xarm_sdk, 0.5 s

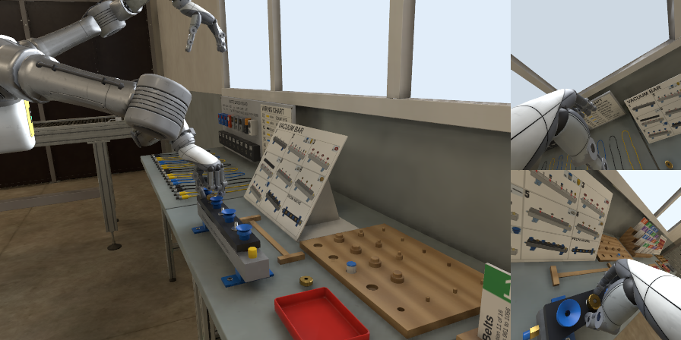R 519 -308 94, 0 1 -100, 49 -87 -1, 21, tips 14 25 134, 16 77 135, 7 47 80, -11 44 71. L 674 -29 506, 0 0 -100, -100 0 0, 104, tips 9 10 133, 25 -112 135, 6 -113 135, -11 -113 131. Camera 86 -1242 415, 51 82 -24, 84 -54 -5
right.set_servo_cartesian([518.9, -308.0, 94.1, -179.7, -0.2, 29.3])
right.set_gripper_position(172)
right.move_thumb(14.4, 24.9, 134.1)
right.move_index(16.3, 77.3, 135.0)
right.move_middle(6.8, 46.8, 80.0)
right.move_ring(-10.7, 43.7, 71.4)
left.set_servo_cartesian([673.9, -29.5, 505.6, 179.9, 0.1, -90.0])
left.set_gripper_position(850)
left.move_thumb(8.8, 9.9, 133.1)
left.move_index(24.9, -112.5, 134.8)
left.move_middle(6.5, -112.6, 135.3)
left.move_ring(-11.4, -113.2, 131.3)

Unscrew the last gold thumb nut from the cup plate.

right.set_servo_cartesian([518.8, -308.8, 93.7, -180.0, 0.1, 28.5])
right.set_gripper_position(117)
right.move_thumb(15.4, 29.9, 134.1)
right.move_index(16.3, 73.3, 135.0)
right.move_middle(6.7, 47.0, 80.3)
right.move_ring(-10.7, 43.7, 71.5)
left.set_servo_cartesian([673.9, -29.5, 505.7, 179.9, 0.1, -90.0])
